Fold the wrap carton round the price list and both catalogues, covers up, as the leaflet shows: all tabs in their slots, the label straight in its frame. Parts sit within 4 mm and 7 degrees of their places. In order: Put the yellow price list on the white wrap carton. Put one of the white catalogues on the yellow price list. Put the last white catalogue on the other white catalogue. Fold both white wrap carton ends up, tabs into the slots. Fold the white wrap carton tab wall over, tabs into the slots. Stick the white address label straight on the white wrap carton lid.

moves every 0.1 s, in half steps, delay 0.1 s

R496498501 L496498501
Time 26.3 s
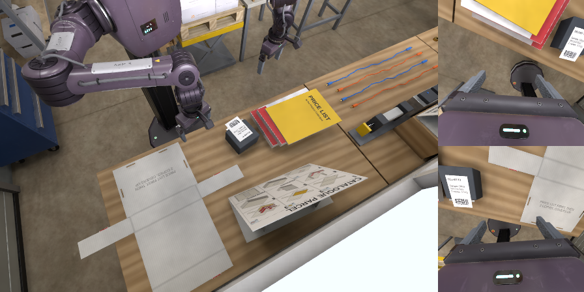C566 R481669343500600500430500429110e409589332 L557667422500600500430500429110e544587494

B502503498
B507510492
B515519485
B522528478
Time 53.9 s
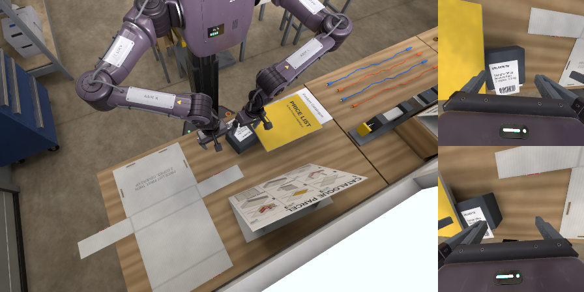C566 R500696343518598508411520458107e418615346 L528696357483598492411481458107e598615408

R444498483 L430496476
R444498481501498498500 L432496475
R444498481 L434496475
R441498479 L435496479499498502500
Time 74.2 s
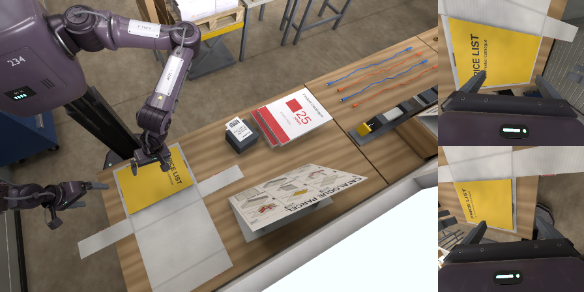C566 R388691286533593518420538454110e292621268 L434692312468593481419463454110e475614396

B501508500
B501513500
B501518499
B501522499
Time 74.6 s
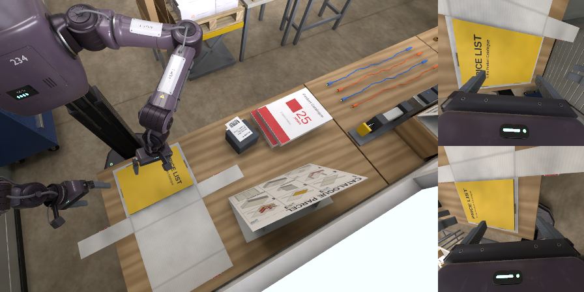C566 R390691287533593519420538454110e295621270 L437692314468593482419463454110e478614397

B501526500
B502531500
B502535499
L500500502 B502538499
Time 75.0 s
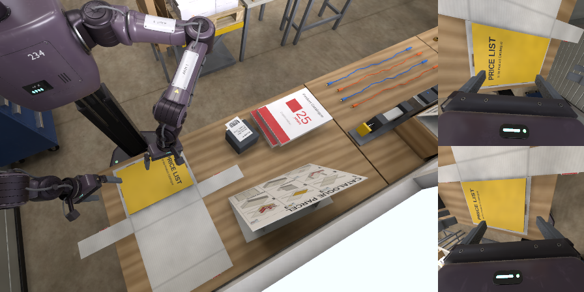C566 R401691292533593518420538454110e305621275 L447692319468593482419463454110e488614402

B502542499
B503545499
B503548499
B503551499
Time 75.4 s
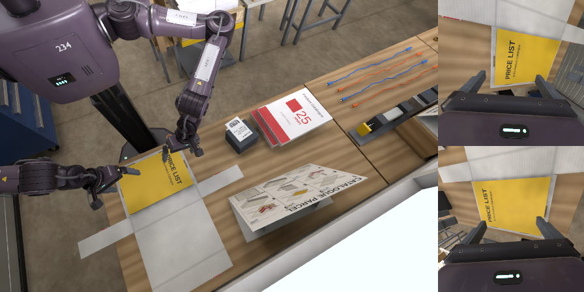C566 R417691300533593518419538454110e321621283 L464692327468593482419463454110e505614410

B503554498
B504557498
B504559499
B503560499
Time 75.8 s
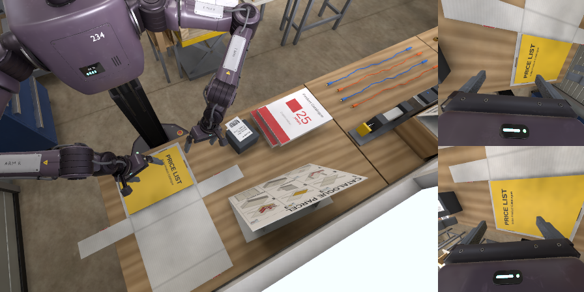C566 R438691311533593518419538455110e342621294 L485692337468593482419463455110e527614420

B503562499
B504563498
B504564498
B504565499
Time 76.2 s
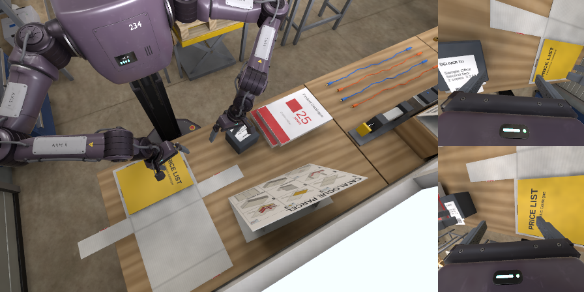C566 R463691323533593518419538455110e367621306 L510692349468593482419463455110e552614431

B504565499
B504565498
B504564498
B503563499
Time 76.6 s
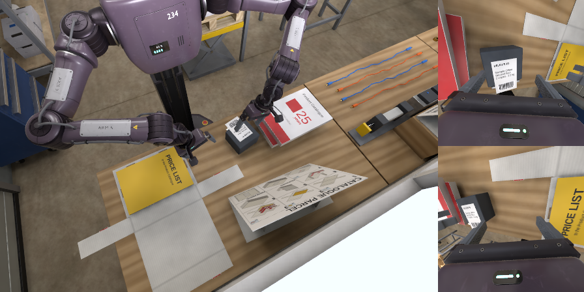C566 R489691335533593518419537455110e393621319 L536692361468593482419463455110e578614443

B503563499
B504561498
B504559498
B503558499
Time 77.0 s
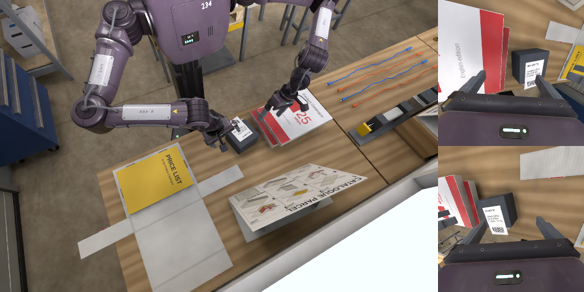C566 R514691347533593518419537456110e417621332 L561692372468593482418463456110e604614455

B503556499
B503553499
B503550499
B503546499
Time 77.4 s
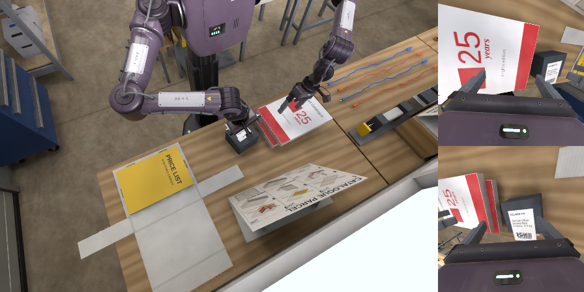C566 R536691358533593517418537456110e440621342 L584692383468593482418463456110e626614465

B503543499
B502540499
B502536499
B502533499
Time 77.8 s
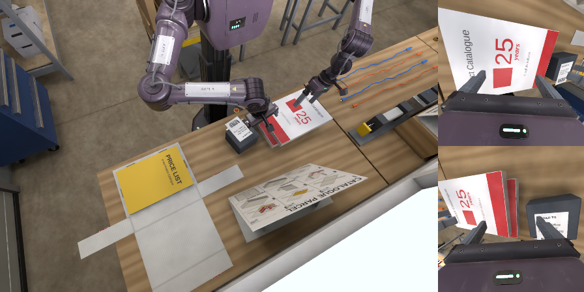C566 R554691365533593517418537456110e457621351 L601692390467593482418463456110e644614472

B502529499
B501524499
B501519500
B501515500
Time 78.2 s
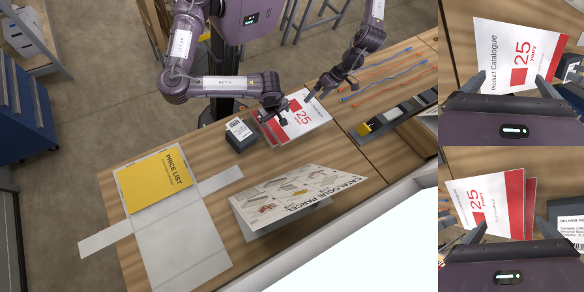C566 R567691371533593517418537457110e471621357 L614692396467593483418463456110e658614478

B501511500
B500506500
hold
hold
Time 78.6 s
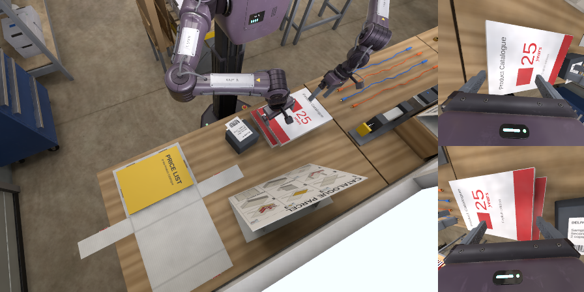C566 R570691373533593517418537457110e473621359 L618692398467593483418463456110e661614480

R496506501 L496504501
R500514502 L500512502
R505520505 L502520501
R505526505 L502524501
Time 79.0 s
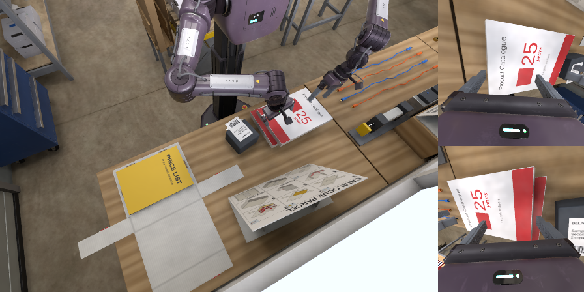C566 R570693373533593517418538457110e474622359 L617693398468593483418463456110e661614480

R505530505 L498526500
R503530505 L496528501
R503528503 L494526499
R503528503 L494524499
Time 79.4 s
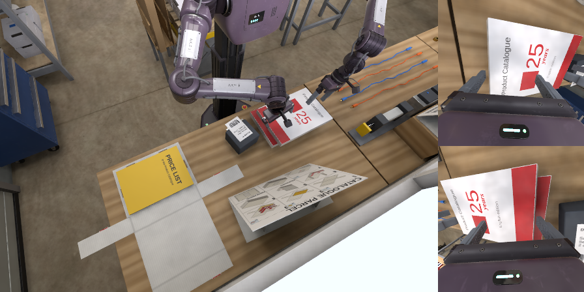C566 R572699374533593517418537456110e475625359 L618699398467593483418463456110e660617479

R503522503 L494520499
R501516504 L496514499
R499508502 L496506501
hold
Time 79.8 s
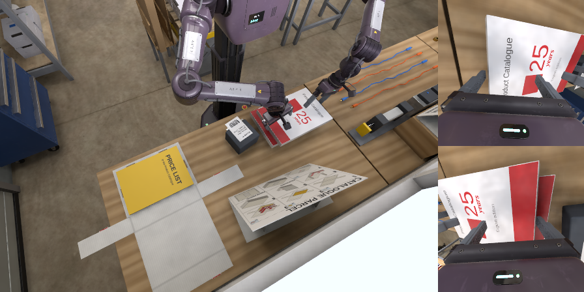C566 R573705374533593517418537457110e477628360 L617704397467593483418463456110e660619478

hold
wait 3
R500498502 L500498502
hold
L500498500
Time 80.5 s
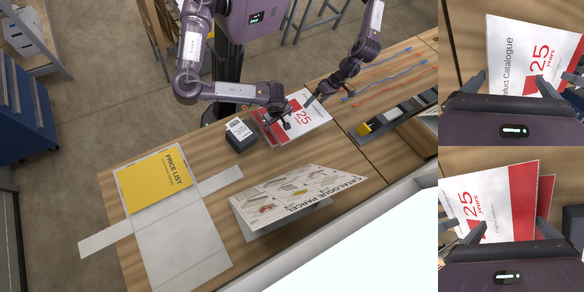C566 R573705374533593517418537457110e477628360 L617704397468593483418463456110e660619478

hold
L499498502500502500500
L498498500
R505498505 L493500498
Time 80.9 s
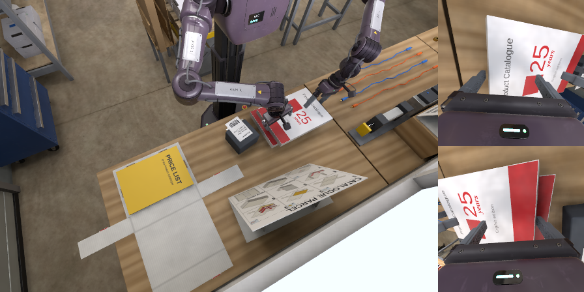C566 R573705374533593517418537457110e477628360 L617704397467593483418463457110e660619478

R510498508 L489500497
R515498509 L487500497
R517498510 L484498496
R520496514501500496500 L480498493
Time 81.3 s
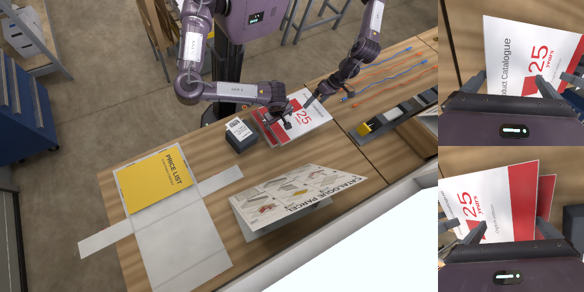C566 R573705374532593517417536457110e479628360 L616705397469593483417464457110e660619476

R522496515 L478496493
L475496492
R525494517
L475494490
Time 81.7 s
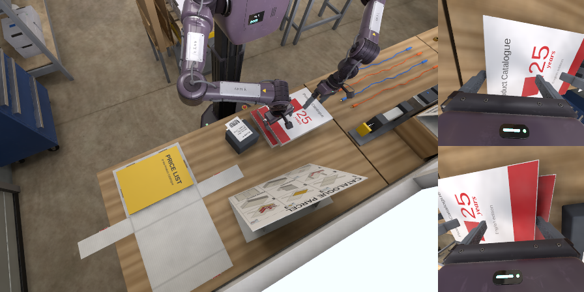C566 R573706374529595515416533456110e481628359 L616705397471594485417467456110e660619475

L473494490
R525492517
hold
hold
hold
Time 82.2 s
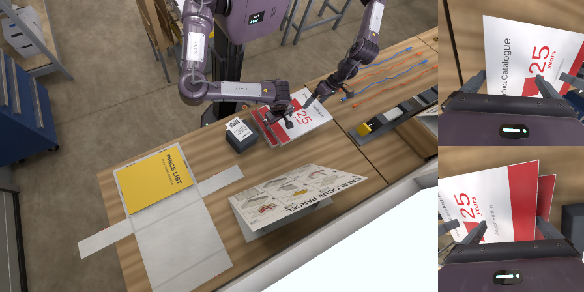C566 R574706374528595515416532456110e481628359 L616705397472595485416468456110e660619475

R527490518 L472492488
R527488518 L470488489
R527484518 L470486489
R527480518 L470482487
R525478517 L470480487
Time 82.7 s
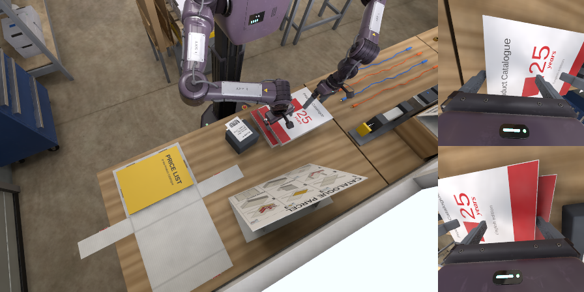C566 R574706375528595515416532456110e482628359 L616705397472595486416468455110e660619475

R525478517 L470480487
hold
R525484517 L470486485
hold
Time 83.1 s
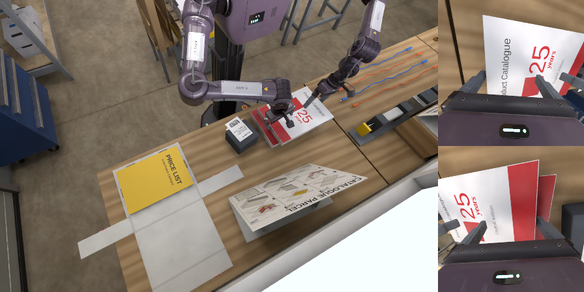C566 R574704375528595515416532456110e481627359 L616703397472595486416468455110e660619475

hold
hold
L470488487
R525482517 L470484487
R525476517 L470480487
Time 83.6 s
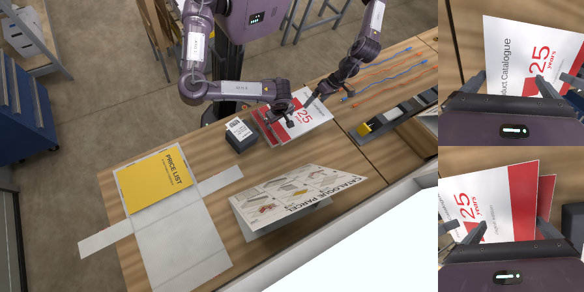C566 R574704375528595515416532456110e481627359 L616703397472595486416468455110e660619475

R525472517 L470476487
R525468517 L470472487
R524466515 L470470487
R524466515 L470470487
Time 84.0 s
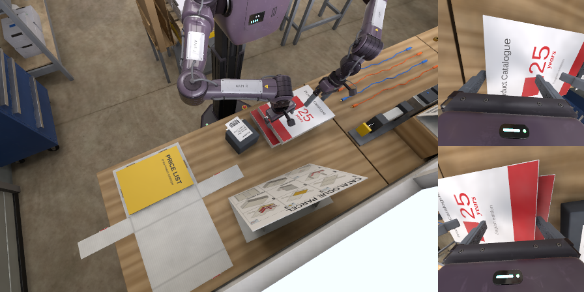C566 R574701375528595515416532456110e481626359 L616700397472595486416468455110e660618475

R525468517 L470470487
R525468517 L472470486
R524468515 L472470486
R524468515 L470470487
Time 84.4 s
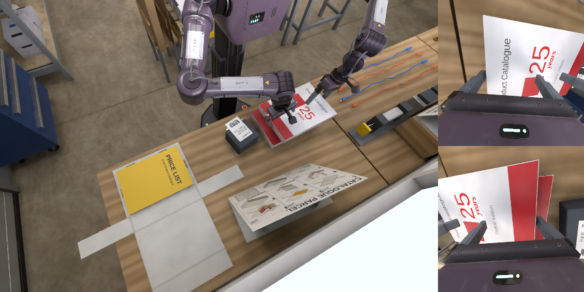C566 R574696375528595515416532456110e481625358 L616696397472595486416468455110e660616475

R524472515 L470474487
R524476515 L472478486
hold
R523484517 L470486487
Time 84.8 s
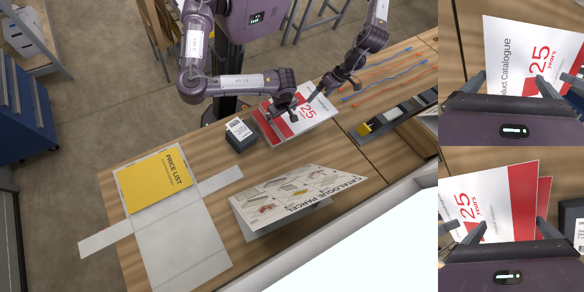C566 R574694375528595515416532456110e481623358 L616693397472595486416468455110e660615476

L470488487
hold
hold
B500497500
B500492500
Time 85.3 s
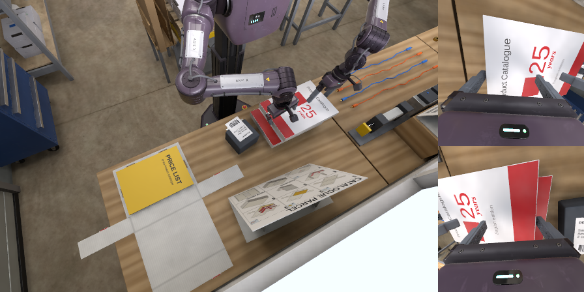C566 R574693375528595515416532456110e481623358 L616693397472595486416468455110e660615476

B499486500
B499480500
B498474499
R520488514 B498468499
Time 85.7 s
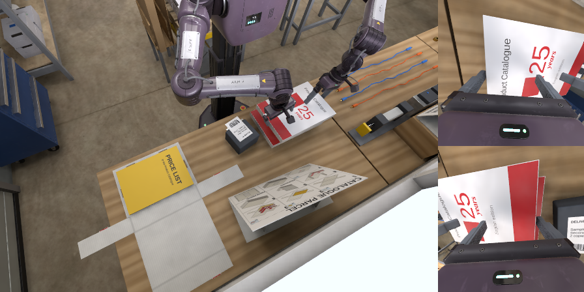C566 R569693373528595515416532456110e475623356 L612693395472595486416468455110e655615473

B498463500
B498459500
B498455499
B497450499
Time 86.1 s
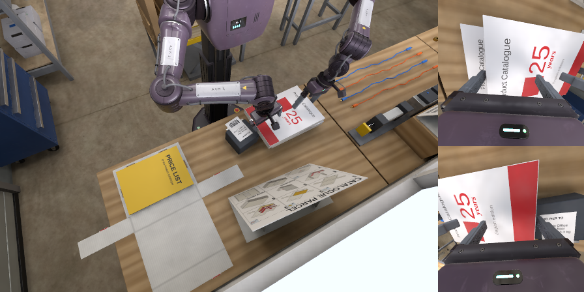C566 R554694366528595515416532456110e461623349 L596693388472595486416468455110e640615466

B497446500
B497443500
B497440499
B496437499
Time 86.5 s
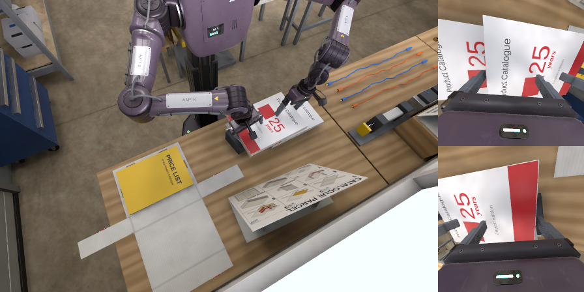C566 R532694356528595515416532456110e439623339 L575693378472595486416468456110e619615456

B496435499
B496433499
B497432499
B497432499
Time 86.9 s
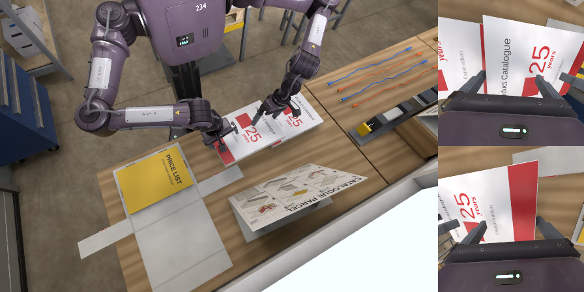C566 R505694343528595515416532457110e412623327 L548693365472595486416468456110e592615444

B496432499
B496432500
B496433500
B496434499
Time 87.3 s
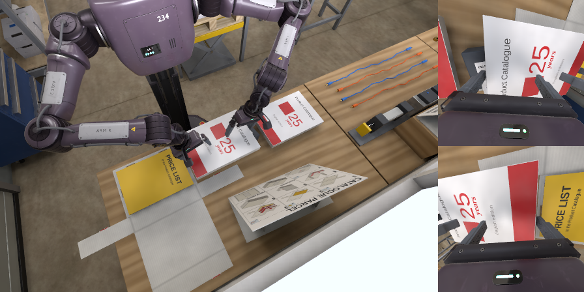C566 R477694331528595515416532457110e384623315 L520693352472595486416468456110e564615431

B496435499
B497438499
B497442499
B497445499
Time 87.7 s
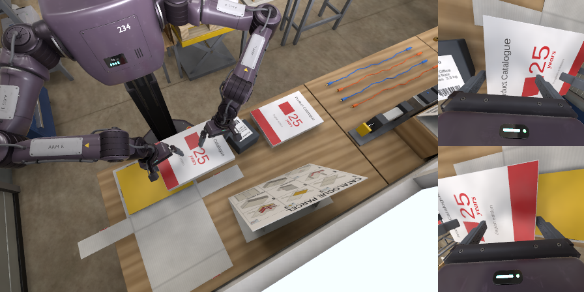C566 R450694319529595515416532457110e357623303 L493692340472595486416468456110e538615419

B497448500
B497452500
B498456500
B498461499
